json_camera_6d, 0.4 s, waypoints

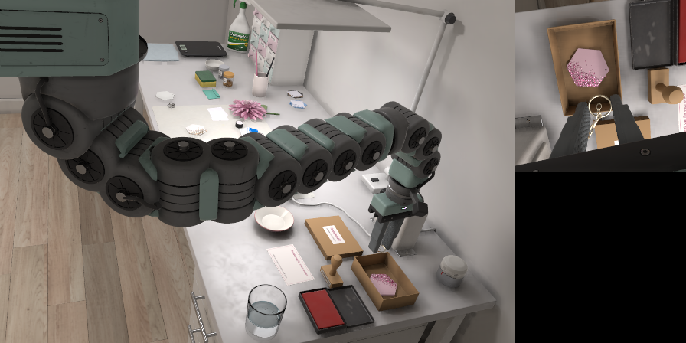R 294 174 1155, -15 82 55, -89 13 -43, 29. Base. Camera 851, 14 -82 -56
{"arm": {"position": [0.294, 0.174, 1.155], "rotation": [0.422, 0.559, -0.714, -0.894, 0.126, -0.430], "gripper": 0.029}, "base": [0.000, 0.000, 0.000]}

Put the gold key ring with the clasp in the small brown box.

{"arm": {"position": [0.314, 0.221, 1.141], "rotation": [0.422, 0.558, -0.714, -0.894, 0.126, -0.430], "gripper": 0.023}, "base": [0.000, 0.000, 0.000]}
